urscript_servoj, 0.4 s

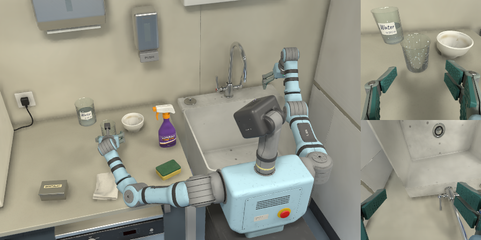R joints 91 11 49 0 -114 0, 599 -325 1086, 43 -8 -90, 20 98 0, 120. L joints 42 42 67 57 -56 155, 624 469 923, 88 -9 -47, -10 -99 -1, 91. Torso joints 232. Camera -833 472 2077, 78 -18 -60, -24 -97 -2
servoj([1.5811, 0.1994, 0.8508, 0.0003, -1.9829, 0.0031]) # right
rq_move(0) # right
servoj([0.7388, 0.7324, 1.1614, 0.9866, -0.9781, 2.6977]) # left
rq_move(63) # left
set_torso([0.232])

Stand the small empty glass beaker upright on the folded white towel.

servoj([1.5823, 0.1997, 0.8478, 0.0012, -1.9825, 0.0031]) # right
servoj([0.7689, 0.6702, 1.1231, 0.8473, -0.9112, 2.7862]) # left
